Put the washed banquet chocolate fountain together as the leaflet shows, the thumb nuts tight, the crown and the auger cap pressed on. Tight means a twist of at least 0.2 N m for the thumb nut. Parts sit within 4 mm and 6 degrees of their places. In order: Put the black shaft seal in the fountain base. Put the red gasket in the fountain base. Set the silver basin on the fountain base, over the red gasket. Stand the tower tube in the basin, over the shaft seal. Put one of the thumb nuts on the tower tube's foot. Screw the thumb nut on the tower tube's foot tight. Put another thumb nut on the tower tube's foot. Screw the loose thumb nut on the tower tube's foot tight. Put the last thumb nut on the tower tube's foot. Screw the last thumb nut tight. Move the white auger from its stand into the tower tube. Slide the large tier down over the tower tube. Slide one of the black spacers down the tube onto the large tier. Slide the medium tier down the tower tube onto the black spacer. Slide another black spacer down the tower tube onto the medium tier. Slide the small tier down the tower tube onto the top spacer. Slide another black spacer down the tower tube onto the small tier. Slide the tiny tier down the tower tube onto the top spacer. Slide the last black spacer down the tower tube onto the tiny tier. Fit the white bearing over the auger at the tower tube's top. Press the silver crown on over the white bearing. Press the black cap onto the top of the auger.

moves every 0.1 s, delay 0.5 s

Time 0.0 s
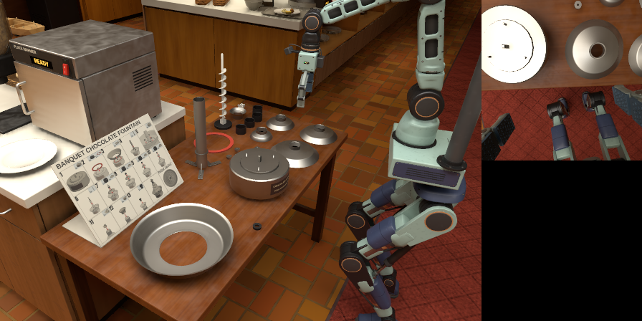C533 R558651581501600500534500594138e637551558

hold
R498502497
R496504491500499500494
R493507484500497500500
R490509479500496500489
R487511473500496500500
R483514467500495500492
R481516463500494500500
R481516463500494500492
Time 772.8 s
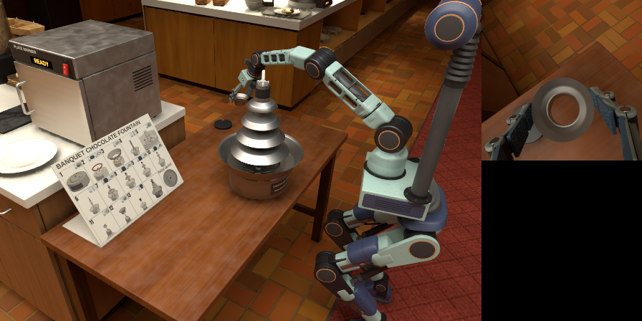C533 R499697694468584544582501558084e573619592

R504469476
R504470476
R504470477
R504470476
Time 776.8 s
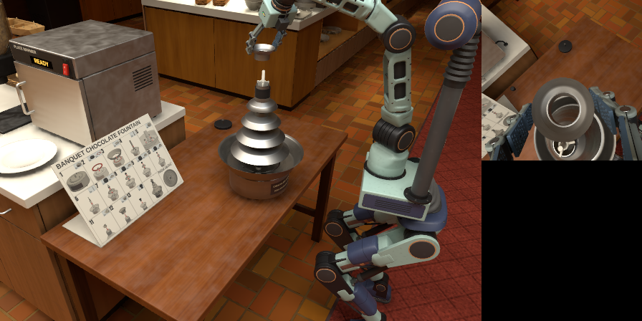C533 R517602572476584548590501543084e614581541

R501500492
hold
R500500499
hold
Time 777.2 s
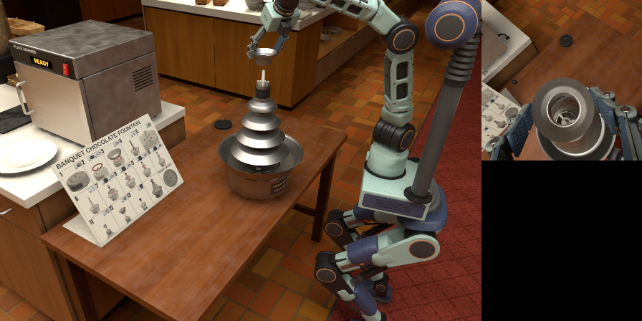C533 R517603564476584548590501543084e614581539

hold
R500501500
R500504500
R500507499
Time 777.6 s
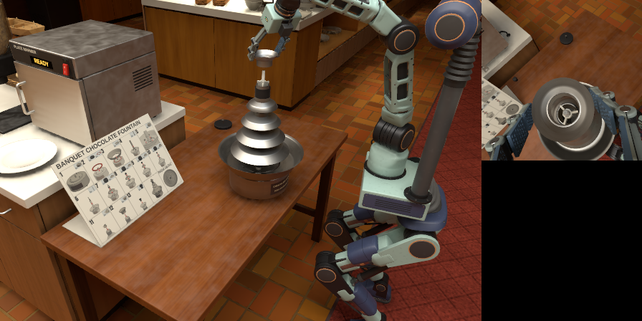C533 R518603561476584548590501543084e614582539

R500509499
R500511499
R500514499
R500515499
R500514500500501500500
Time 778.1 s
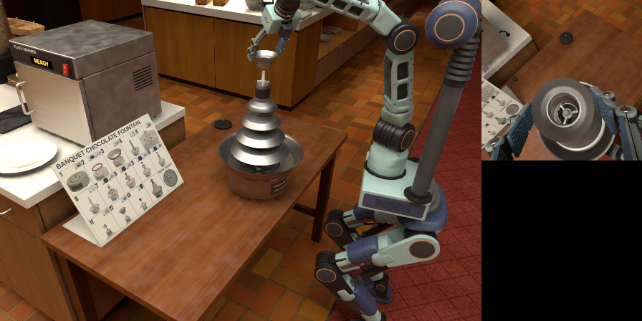C533 R518604561477584548590501543084e615581539

R500512500
R500510500
R500507500
R500505500
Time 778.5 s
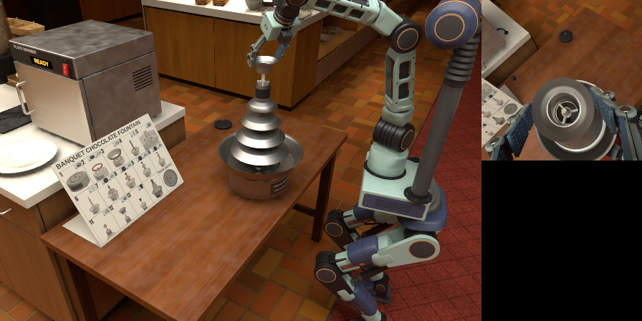C533 R517610560476584548590501543084e617581540

R500503499
hold
hold
hold
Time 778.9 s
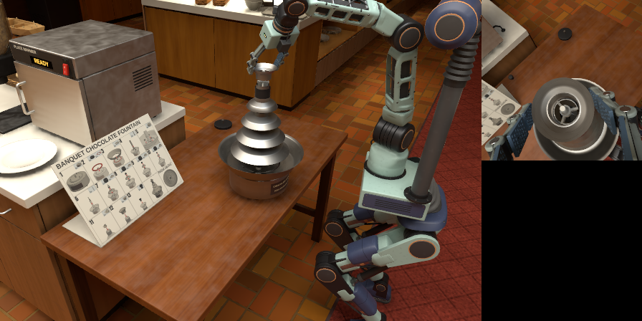C533 R517615561477584549591501542084e618580541

hold
R500500500
R500502500
R500503500
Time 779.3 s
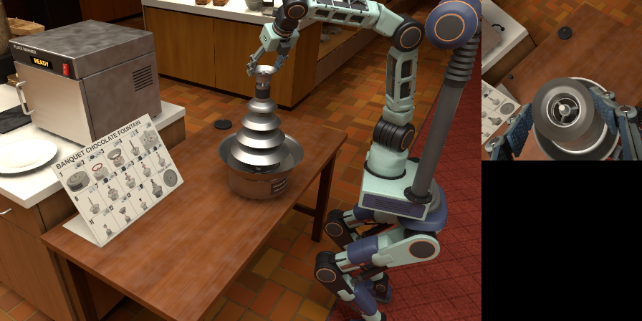C533 R517616560477584549591501542084e618580541

R500502500
R500502500
hold
R500502500
R500502500
R500502500
R500502500
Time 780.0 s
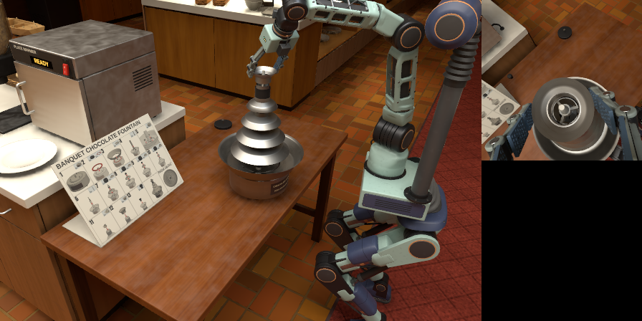C533 R517617560477584549591501542084e618580541

hold
R500501500
R500502500
R500502500
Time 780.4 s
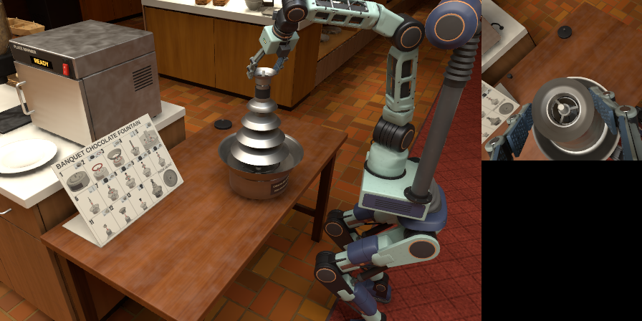C533 R517618560477584549591501542084e618580542

R500502500
R500502500
R500502500
R500502500
